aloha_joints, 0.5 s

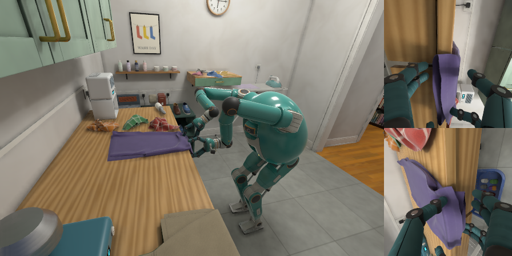R joints 112 52 -81 123 39 -89 -81, 572 -61 891, 77 0 -64, -64 0 -77, 46, tips 0 -9 145, 12 54 147, -12 54 147. L joints 137 20 -141 120 -161 105 162, 571 61 875, 100 0 -3, 3 0 100, 75, tips 0 47 145, 12 -46 147, -12 -46 146. Torso joints 371. Base. Camera 798 896 1433, -24 -86 -44, -97 25 3
[2.396, 0.346, -2.457, 2.100, -2.818, 1.835, 2.822, 0.60, 0.000, 0.047, 0.145, 0.012, -0.046, 0.147, -0.012, -0.046, 0.146, 1.947, 0.913, -1.416, 2.143, 0.673, -1.549, -1.408, 0.37, 0.000, -0.009, 0.145, 0.012, 0.054, 0.147, -0.012, 0.054, 0.147, 0.371, 0.000, 0.000, 0.000]

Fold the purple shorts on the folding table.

[2.396, 0.346, -2.458, 2.098, -2.819, 1.833, 2.822, 0.54, 0.000, 0.042, 0.145, 0.012, -0.041, 0.147, -0.012, -0.041, 0.146, 1.941, 0.908, -1.420, 2.123, 0.665, -1.534, -1.415, 0.32, 0.000, -0.005, 0.145, 0.012, 0.050, 0.147, -0.012, 0.049, 0.147, 0.371, 0.000, 0.000, 0.000]
